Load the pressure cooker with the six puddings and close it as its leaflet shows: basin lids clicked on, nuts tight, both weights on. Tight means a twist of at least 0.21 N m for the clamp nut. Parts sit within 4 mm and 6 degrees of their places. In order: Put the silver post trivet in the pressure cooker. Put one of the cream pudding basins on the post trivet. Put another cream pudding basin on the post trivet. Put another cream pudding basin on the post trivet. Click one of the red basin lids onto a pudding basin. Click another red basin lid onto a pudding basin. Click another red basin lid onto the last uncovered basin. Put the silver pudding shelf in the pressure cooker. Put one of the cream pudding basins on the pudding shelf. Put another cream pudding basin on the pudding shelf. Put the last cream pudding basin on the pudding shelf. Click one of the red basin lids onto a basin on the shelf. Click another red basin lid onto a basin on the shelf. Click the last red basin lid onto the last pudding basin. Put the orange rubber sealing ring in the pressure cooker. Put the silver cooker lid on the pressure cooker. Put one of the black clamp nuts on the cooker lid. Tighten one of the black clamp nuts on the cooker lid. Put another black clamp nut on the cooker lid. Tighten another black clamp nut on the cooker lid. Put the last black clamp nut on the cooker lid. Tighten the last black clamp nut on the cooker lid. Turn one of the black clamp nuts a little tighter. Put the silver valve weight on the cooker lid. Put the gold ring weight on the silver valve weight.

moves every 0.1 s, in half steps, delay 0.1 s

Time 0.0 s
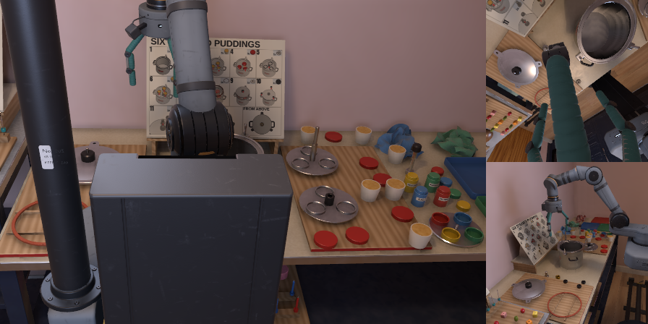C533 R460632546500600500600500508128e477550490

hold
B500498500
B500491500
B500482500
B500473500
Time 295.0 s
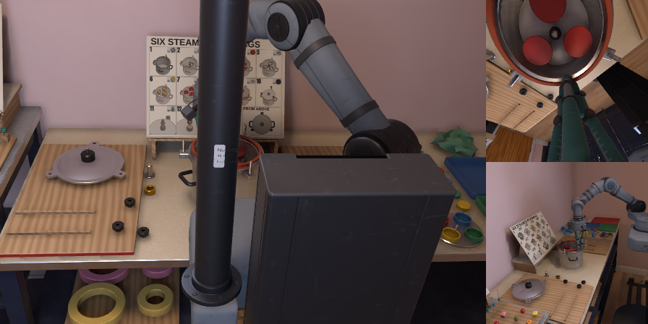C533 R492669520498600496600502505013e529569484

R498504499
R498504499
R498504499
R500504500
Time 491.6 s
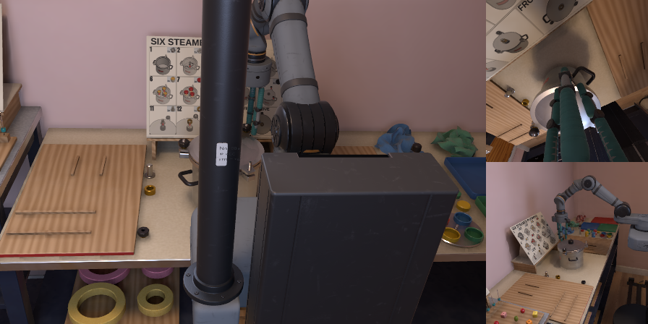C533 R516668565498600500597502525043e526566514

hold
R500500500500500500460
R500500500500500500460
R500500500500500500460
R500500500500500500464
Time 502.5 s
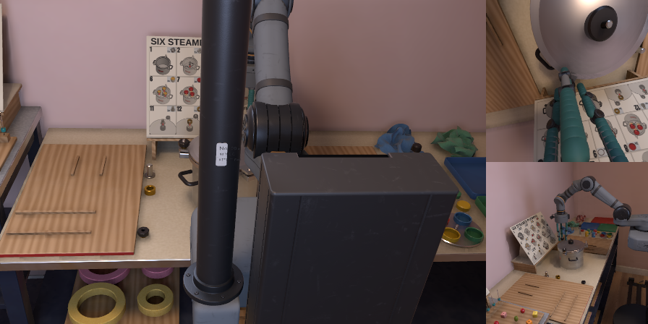C533 R516668565501600501423501437043e519566513

R500500500500440500500
R500500500500440500500
R497500501500440500500
R499500502500440500500
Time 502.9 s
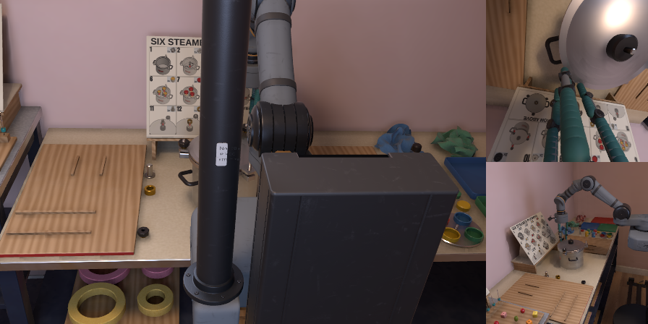C533 R516668565500600501459501409043e520565513

R500500500498440499500
R503500499498440499500
R500500500500440500500
R500500500500442500500
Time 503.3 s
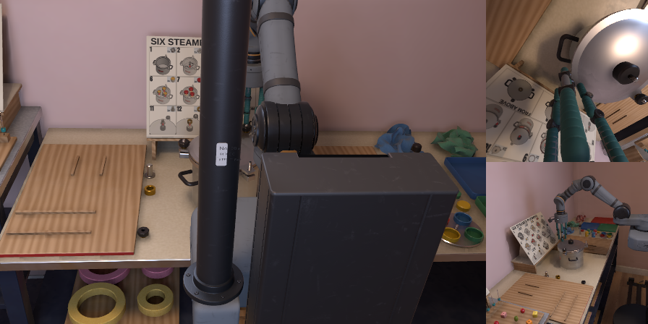C533 R516668565501600501505501400043e521565513

R500500500500442500500
R500500500500440500500
R500500500500440500500
R503500499500440500500
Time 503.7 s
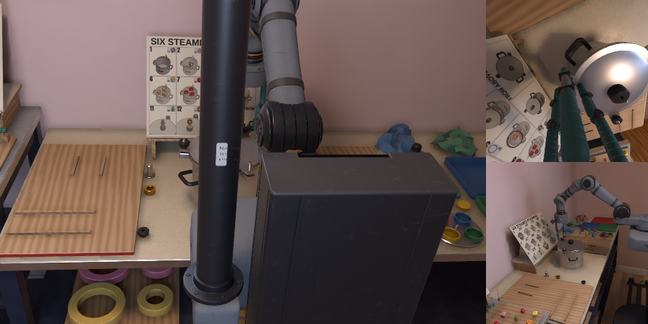C533 R515668565501600501549501413043e522565513

R503502499500440500500
R502502501500440500500
R500500500500440500500
R498500499500440500500
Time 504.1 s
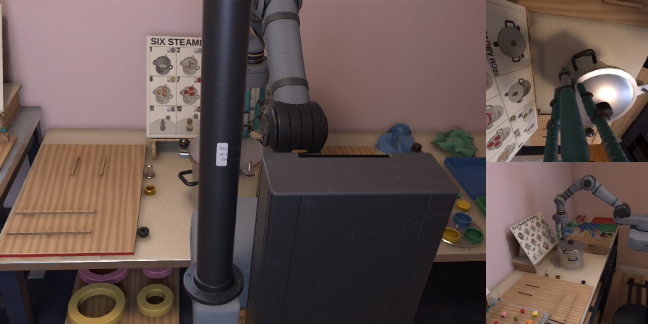C533 R516668565501600501583500444043e523565514

R500500500498440499500
R500500500498440499500
R500500500499440502500
R500500500499440502500
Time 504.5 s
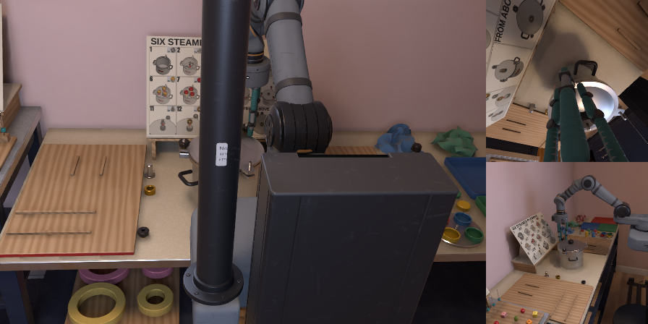C533 R515668565500600501599500487043e524565514

R500500500500440500500
R500500500500454500500
R500500500500480500500
hold
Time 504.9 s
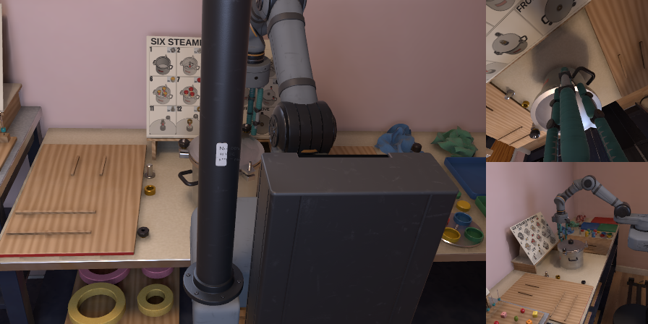C533 R516668565500600501597500525043e525565514

hold
hold
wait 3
R500500500500500500460
R500500500500500500460
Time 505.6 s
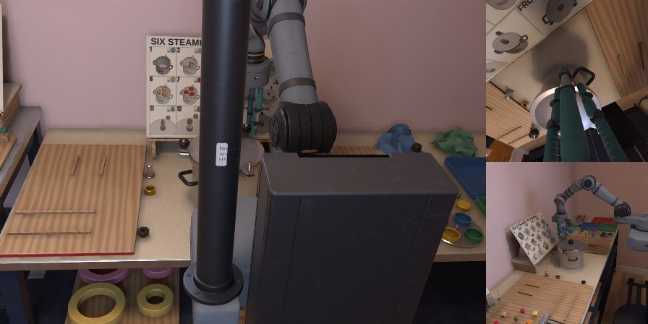C533 R515668565500600501597500525043e525565514

R502500501500500500460
R502500501500500500464
hold
R500500500
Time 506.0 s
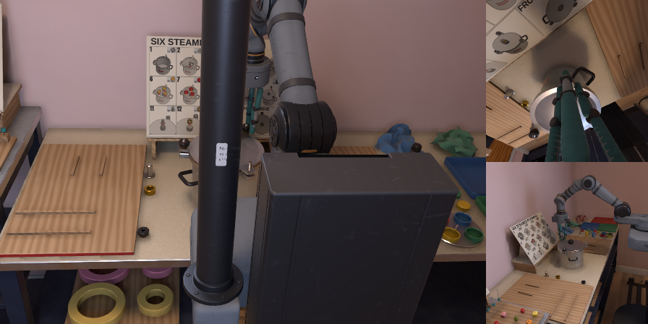C533 R515668565500600501597500525028e525565514

hold
hold
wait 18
R500500500500506500500
R500500500500520500500
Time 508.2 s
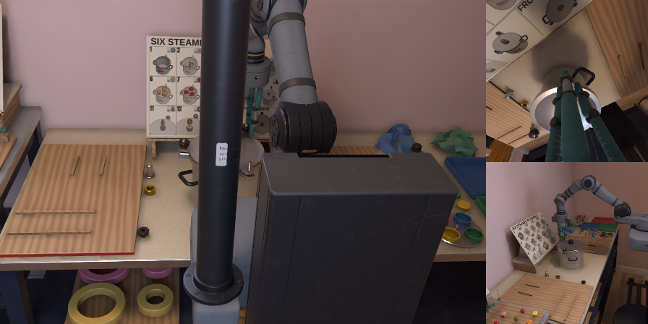C533 R515668565500600501597500525028e525565514

R500500500500530500500
R500500500500526500500
R500500500500518500500
R500500500500514500500
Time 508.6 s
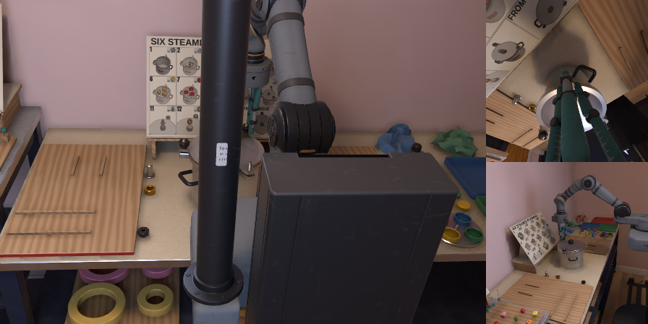C533 R516668565500600501600500510028e525565514

R500500500500512500500
R500500500500496500500
hold
hold
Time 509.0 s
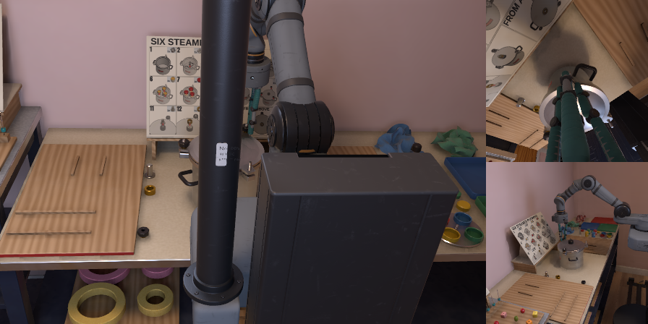C533 R516668565500600501600500505027e525565514

hold
hold
R500500500500500500516
hold
hold
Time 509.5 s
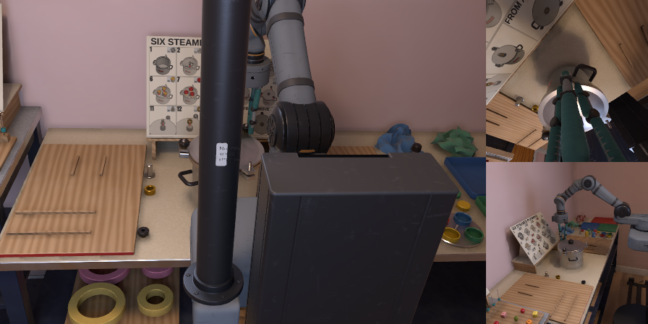C533 R516668565500600501600500506028e525565514

hold
hold
hold
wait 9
R500500500500498500500
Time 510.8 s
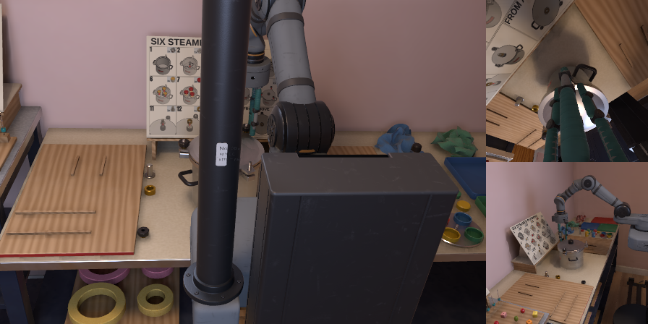C533 R516668565500600501600500506044e525565514

hold
R500500500500498500500
hold
hold
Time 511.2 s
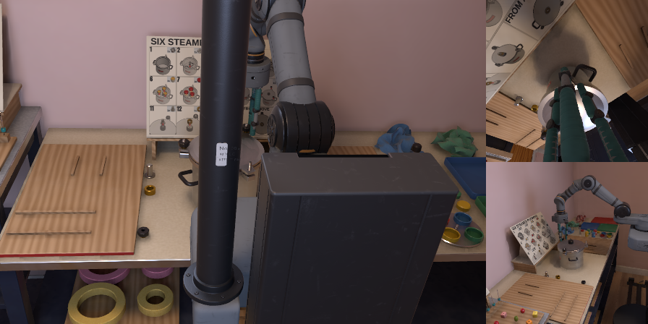C533 R516668565500600501600500507044e525565514

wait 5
R500500500500500500460
R500500500500500500460
R500500500500500500460
R500500500500500500463
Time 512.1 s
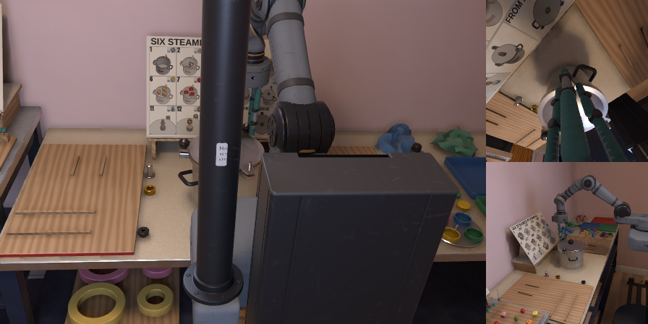C533 R516668565500600501600500507033e525565514

hold
hold
hold
hold
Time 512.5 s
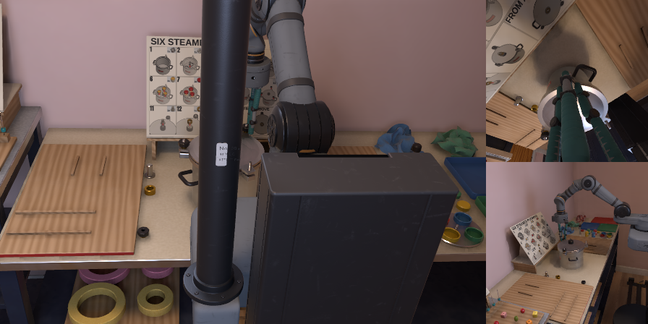C533 R516668565500600501600500508028e525565514

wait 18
R500500500500502500500
R500500500500512500500
R500500500500520500500
R500500500500500500500
hold
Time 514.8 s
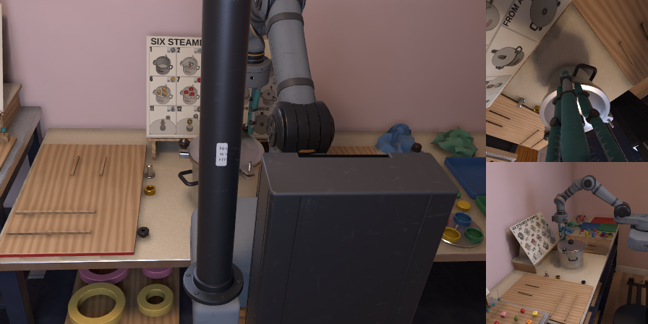C533 R516668565500600501600500501028e524565514

hold
hold
hold
R500500500500498500516
hold
